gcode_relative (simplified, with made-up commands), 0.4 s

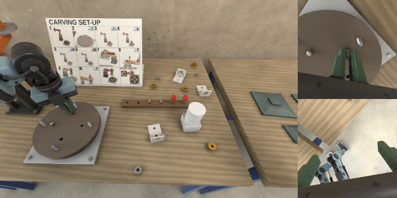R 252 -482 204, -1 0 -100, -58 -82 1, 110. L 492 293 76, 0 0 -100, 48 -87 0, 9. Base. Head 0 50. Camera 209 0 472, 64 0 -77, 0 -100 0

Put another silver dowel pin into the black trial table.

T2 G91 G1 X0.0 Y0.1 Z-15.0 A0.3 B-0.4 C0.0 S0.0
